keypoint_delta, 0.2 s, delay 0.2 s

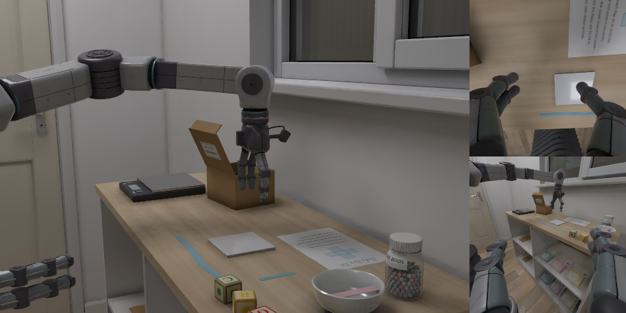R -263 237 572, 36 7 93, 93 -7 -35, 126, tips 0 -75 146, 12 74 147, -12 74 147. L 41 290 1141, -1 100 0, 29 1 -96, 91, tips 0 55 145, 12 -53 147, -12 -53 147. Camera 388, 0 19 98, 100 1 0

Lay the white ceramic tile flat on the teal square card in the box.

R500500500 L472536422513500499486501498t500500500i500500500m500500500
